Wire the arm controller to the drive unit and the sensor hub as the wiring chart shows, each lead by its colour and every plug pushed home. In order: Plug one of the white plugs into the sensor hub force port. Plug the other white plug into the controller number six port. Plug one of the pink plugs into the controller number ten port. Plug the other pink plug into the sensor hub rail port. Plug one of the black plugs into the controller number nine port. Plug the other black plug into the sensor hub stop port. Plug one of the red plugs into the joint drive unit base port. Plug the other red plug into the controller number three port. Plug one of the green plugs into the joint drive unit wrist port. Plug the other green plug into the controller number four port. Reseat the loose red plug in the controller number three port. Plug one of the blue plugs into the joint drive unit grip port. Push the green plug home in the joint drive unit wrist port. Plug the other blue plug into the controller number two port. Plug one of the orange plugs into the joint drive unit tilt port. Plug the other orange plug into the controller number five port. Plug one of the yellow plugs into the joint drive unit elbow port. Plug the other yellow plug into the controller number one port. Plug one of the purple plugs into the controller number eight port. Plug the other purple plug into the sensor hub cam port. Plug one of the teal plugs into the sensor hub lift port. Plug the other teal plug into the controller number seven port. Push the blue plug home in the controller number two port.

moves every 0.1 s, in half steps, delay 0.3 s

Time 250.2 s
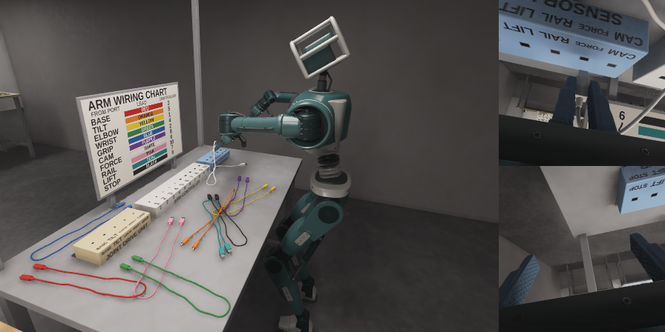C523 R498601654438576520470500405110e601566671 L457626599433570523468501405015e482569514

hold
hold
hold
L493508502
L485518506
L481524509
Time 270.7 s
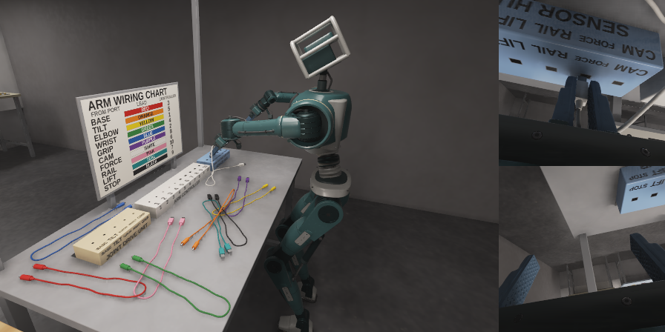C523 R498601654438576520470500405110e602566671 L452634601443579522466502406015e484575516

L496510489
L496508495
L497508498
L497508500498502499500
hold
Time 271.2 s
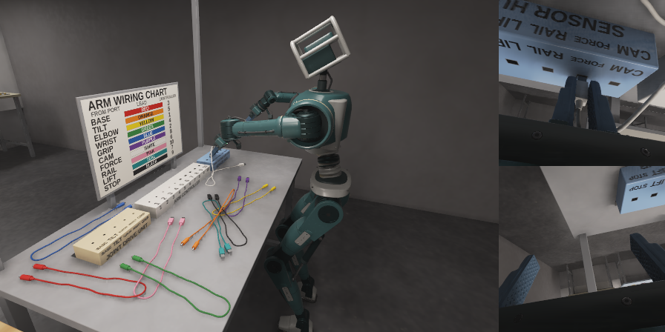C523 R498601654438576520470500405110e602566671 L452635600443580522466502406015e483575515

L498510499498502499500
hold
L498508499
hold
L500508500
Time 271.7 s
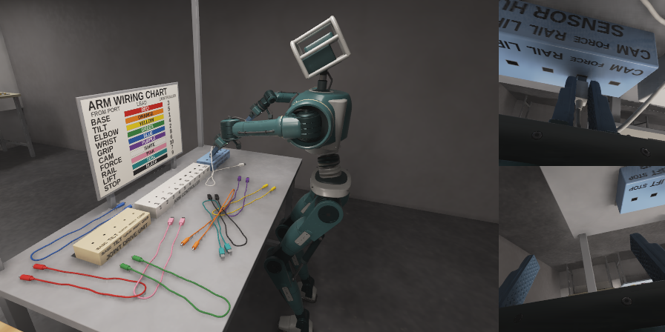C523 R498601654438576520470500405110e601566671 L452635600443580522465501406015e483575515

L498508499
L497508498
L494508498
L490508497
L488510496
L486510495
L484508495
L481508496
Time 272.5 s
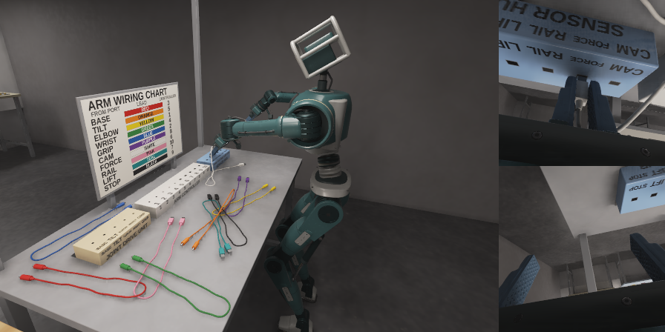C523 R498601654438576520470500405110e602566671 L452635600444580522465501406015e483575515

L479510495
L484510495
L494510495
L496508495
L499508494498500499500
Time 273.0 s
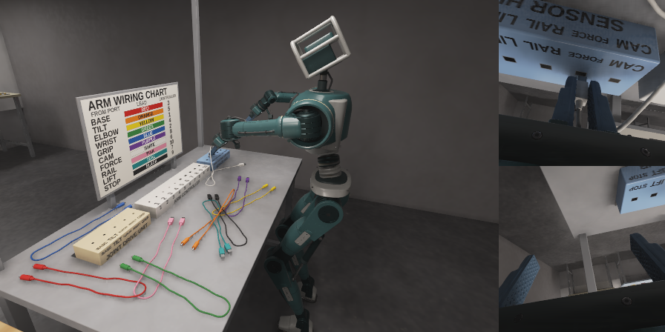C523 R498601654438576520470500405110e602566671 L451634600444580522464501407015e483575515

L501510496
L501510496498502499500
hold
L497508498
L497510498
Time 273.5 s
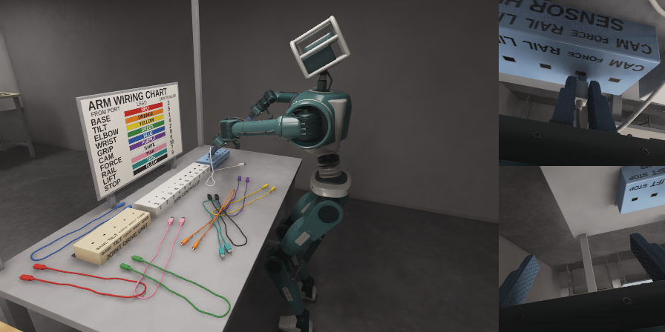C523 R498601654438576520470500405110e601566671 L451634600444579523464501407015e483575514

L496510499
L494510501
L492510501
L490510503
L492508504
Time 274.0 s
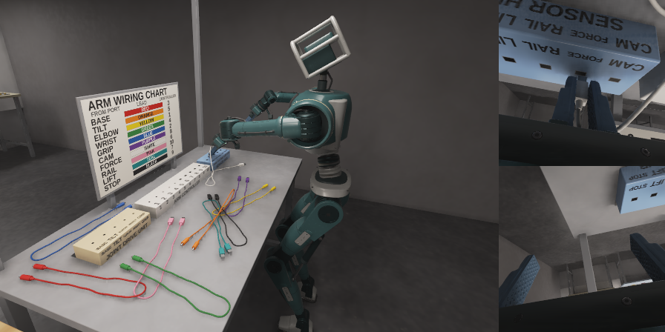C523 R498601654438576520470500405110e602566671 L451634600444579523463501407015e483575514

L495510504
L496510505
L499508504
hold
L501508506
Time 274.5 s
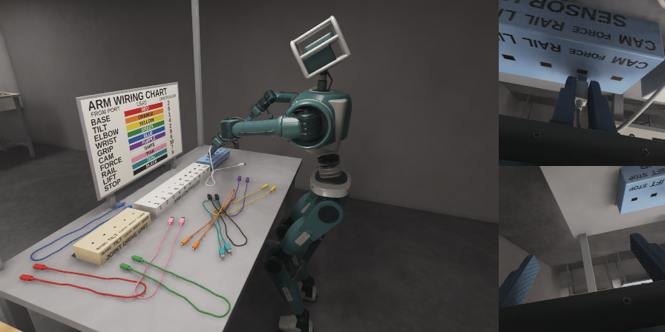C523 R498601654438576520470500405110e602566671 L450634601444580523464501407015e483575515

L504508508
L504508508
L505510506
L508510506
hold
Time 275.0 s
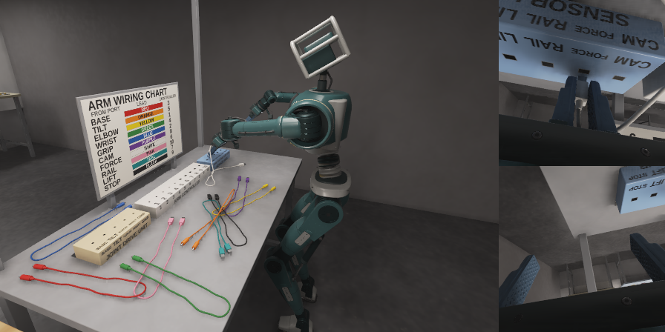C523 R498601654438576520470500405110e601566671 L450634602443579522464500407015e484575516

L509508504
L511508506
L512510504
L514510505
L515510506
